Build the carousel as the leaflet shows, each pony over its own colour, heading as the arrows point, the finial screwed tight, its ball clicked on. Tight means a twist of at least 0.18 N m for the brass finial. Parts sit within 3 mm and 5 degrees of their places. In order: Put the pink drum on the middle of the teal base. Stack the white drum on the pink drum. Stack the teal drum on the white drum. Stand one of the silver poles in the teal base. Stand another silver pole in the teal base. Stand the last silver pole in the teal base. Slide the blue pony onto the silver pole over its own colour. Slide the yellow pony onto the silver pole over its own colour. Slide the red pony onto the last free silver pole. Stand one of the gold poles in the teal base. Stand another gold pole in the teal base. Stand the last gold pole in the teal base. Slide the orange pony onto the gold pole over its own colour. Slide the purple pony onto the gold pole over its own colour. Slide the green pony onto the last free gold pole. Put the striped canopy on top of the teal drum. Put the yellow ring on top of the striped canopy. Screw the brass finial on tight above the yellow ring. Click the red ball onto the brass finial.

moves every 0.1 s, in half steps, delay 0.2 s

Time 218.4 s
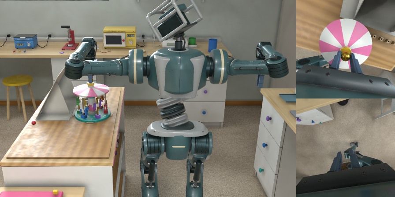C522 R655666706500600500501500400024e648615630 L421665725499600501514499599027e414624652

L501502497497614499500
L501502497497612499500
L501502497497612499500
L501502497497606499500
L499502498498570501500
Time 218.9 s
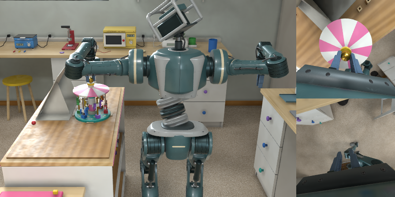C522 R655666706500600500501500400024e648615630 L421665725499600501591500540027e415624652

hold
hold
hold
L500500500500500500500
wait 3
L500500500500500500510
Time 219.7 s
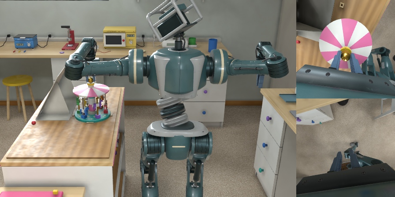C522 R655666706500600500501500400024e648615630 L422665725499600501599501510027e414625652

L500500500500500500508
hold
hold
L500500500500482500500
L499500498500440500500
L499502498500402500500
